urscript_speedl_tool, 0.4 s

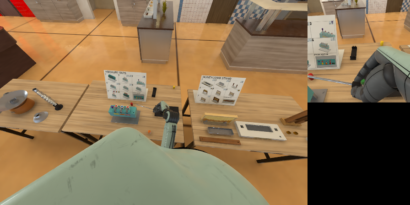R 12 727 439, -57 80 19, 39 6 92, 2, tips 19 40 148, 22 69 150, 9 54 76, -14 51 67. Base. Head 53 55. Camera 902, 0 82 57, 100 0 0

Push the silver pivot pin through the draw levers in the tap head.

speedl(in_tool([0.006, -0.071, 0.048, 0.29, -0.03, -0.50]), a=5)
rq_move(255)
set_thumb([0.000, 0.000, 0.000])
set_index([0.000, 0.000, 0.000])
set_middle([0.000, 0.000, 0.000])
set_ring([0.000, 0.000, 0.000])
set_base([0.000, 0.000, 0.000])
set_head([0.00, 0.00])
